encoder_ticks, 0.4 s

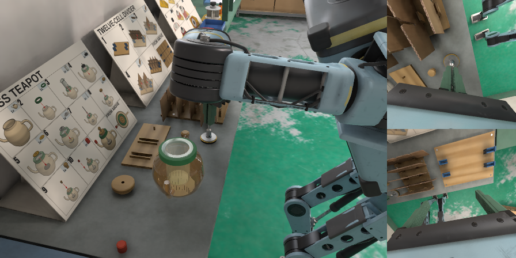R joints 6 128 32 111 124 -82 37, 434 -342 1073, 0 0 -100, 0 -100 0, 110. L joints 129 19 -108 111 -85 73 147, 420 40 874, 0 0 -100, -84 54 0, 5. Torso joints 386. Base. Camera 283 830 1409, 19 -79 -58, -97 -23 0
2122,3505,2409,3315,3461,1121,2464,110,3521,2266,818,3312,1076,2878,3716,5,386,0,0,2048

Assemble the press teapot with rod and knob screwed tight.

2117,3505,2407,3316,3459,1125,2464,110,3499,2269,828,3310,1059,2887,3172,0,389,0,0,2048
